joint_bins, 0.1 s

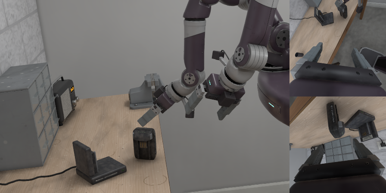R joints -14 27 36 110 41 -46 -5, 508 -184 160, 71 -31 -63, 40 92 0, 94. L joints 15 -9 31 139 99 37 -7, 349 131 265, 48 -48 -73, -87 -30 -38, 94. Torso joints 860. Camera 496 1381 699, 1 -96 -29, -99 2 -11

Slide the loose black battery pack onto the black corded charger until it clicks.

148 124 133 130 75 126 134 255 128 128 128 128 128 128 128 255 128
